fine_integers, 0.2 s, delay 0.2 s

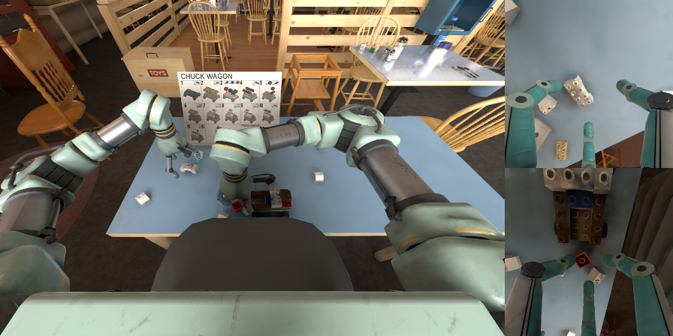R 345 42 795, 0 0 -100, -90 43 0, 47, tips 0 -31 147, 27 16 146, -27 16 146. L 509 266 784, 0 0 -100, -99 16 0, 92, tips 0 54 146, 46 -27 147, -47 -27 147. Base. Head 0 52. Camera 101 2 1277, 62 0 -79, 0 -100 0
34472,4219,79461,16829,-26517,-20,4664,0,-3134,14672,2716,1560,14626,-2718,1552,14635,50911,26610,78369,20312,-23922,26,9202,0,5410,14637,4638,-2714,14680,-4684,-2728,14679,0,0,0,-8,9006

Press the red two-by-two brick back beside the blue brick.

34431,4297,77582,16835,-26518,-24,4702,0,-3181,14617,2693,1527,14618,-2779,1619,14627,50918,26590,78360,20322,-23929,-2,9239,0,5393,14639,4674,-2724,14680,-4719,-2737,14679,-1,-1,3,16,9001
